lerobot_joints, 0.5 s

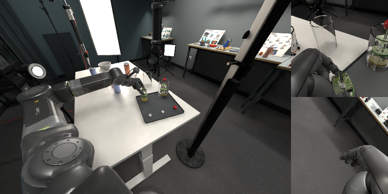R joints 29 110 10 108 108 -82 20, 355 -429 300, 0 0 -100, 100 0 0, 96, tips 15 -12 123, 21 106 124, 4 106 125, -13 107 122, -28 104 102. L joints 65 89 -61 110 72 -47 69, 491 424 81, 26 -43 -87, -86 -52 -1, 17, tips 15 -25 124, 15 -69 125, 7 -45 63, -10 -42 56, -22 -42 51. Torso joints 261. Base. Head 39 36. Camera 91 56 463, 59 52 -62, 63 -77 -4
{"right_j1.pos": 28.7, "right_j2.pos": 109.7, "right_j3.pos": 10.3, "right_j4.pos": 107.5, "right_j5.pos": 107.9, "right_j6.pos": -82.0, "right_j7.pos": 20.1, "right_grip.pos": 100, "right_thumb_x.pos": 14.9, "right_thumb_y.pos": -12.0, "right_thumb_z.pos": 123.1, "right_index_x.pos": 21.1, "right_index_y.pos": 105.6, "right_index_z.pos": 124.2, "right_middle_x.pos": 3.9, "right_middle_y.pos": 106.3, "right_middle_z.pos": 125.3, "right_ring_x.pos": -12.6, "right_ring_y.pos": 106.7, "right_ring_z.pos": 121.6, "right_little_x.pos": -28.2, "right_little_y.pos": 104.4, "right_little_z.pos": 102.2, "left_j1.pos": 65.2, "left_j2.pos": 89.1, "left_j3.pos": -60.6, "left_j4.pos": 109.6, "left_j5.pos": 72.0, "left_j6.pos": -47.2, "left_j7.pos": 68.6, "left_grip.pos": 18, "left_thumb_x.pos": 14.9, "left_thumb_y.pos": -24.6, "left_thumb_z.pos": 124.3, "left_index_x.pos": 14.9, "left_index_y.pos": -68.5, "left_index_z.pos": 125.2, "left_middle_x.pos": 6.7, "left_middle_y.pos": -45.0, "left_middle_z.pos": 62.9, "left_ring_x.pos": -10.5, "left_ring_y.pos": -42.0, "left_ring_z.pos": 56.1, "left_little_x.pos": -21.9, "left_little_y.pos": -42.0, "left_little_z.pos": 51.0, "t1.pos": 261.4, "forward.pos": 0.0, "left.pos": 0.0, "turn_left.pos": 0.0, "pan.pos": 39.5, "tilt.pos": 35.7}

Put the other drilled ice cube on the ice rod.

{"right_j1.pos": 28.7, "right_j2.pos": 109.7, "right_j3.pos": 10.3, "right_j4.pos": 107.5, "right_j5.pos": 107.9, "right_j6.pos": -82.0, "right_j7.pos": 20.1, "right_grip.pos": 100, "right_thumb_x.pos": 14.9, "right_thumb_y.pos": -12.0, "right_thumb_z.pos": 123.1, "right_index_x.pos": 21.1, "right_index_y.pos": 105.6, "right_index_z.pos": 124.3, "right_middle_x.pos": 3.9, "right_middle_y.pos": 106.3, "right_middle_z.pos": 125.3, "right_ring_x.pos": -12.6, "right_ring_y.pos": 106.7, "right_ring_z.pos": 121.6, "right_little_x.pos": -28.2, "right_little_y.pos": 104.3, "right_little_z.pos": 102.2, "left_j1.pos": 65.0, "left_j2.pos": 89.2, "left_j3.pos": -60.7, "left_j4.pos": 109.7, "left_j5.pos": 71.8, "left_j6.pos": -47.0, "left_j7.pos": 68.8, "left_grip.pos": 21, "left_thumb_x.pos": 14.9, "left_thumb_y.pos": -22.6, "left_thumb_z.pos": 124.3, "left_index_x.pos": 15.1, "left_index_y.pos": -71.1, "left_index_z.pos": 125.3, "left_middle_x.pos": 6.8, "left_middle_y.pos": -45.1, "left_middle_z.pos": 62.9, "left_ring_x.pos": -10.5, "left_ring_y.pos": -41.9, "left_ring_z.pos": 55.9, "left_little_x.pos": -21.5, "left_little_y.pos": -42.0, "left_little_z.pos": 50.8, "t1.pos": 261.4, "forward.pos": 0.0, "left.pos": 0.0, "turn_left.pos": 0.0, "pan.pos": 39.4, "tilt.pos": 35.6}
